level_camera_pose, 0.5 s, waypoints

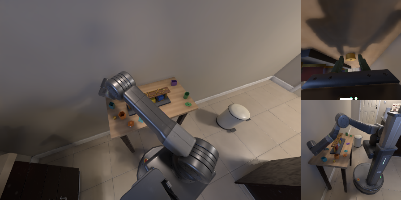R -163 678 576, 70 70 12, -17 0 99, 45. Base. Head 54 52. Camera 1519, 0 79 61, 100 0 0
R459670394570570512483500599045 B500500500 E500500

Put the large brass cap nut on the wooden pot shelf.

R459670394570570512483500599007
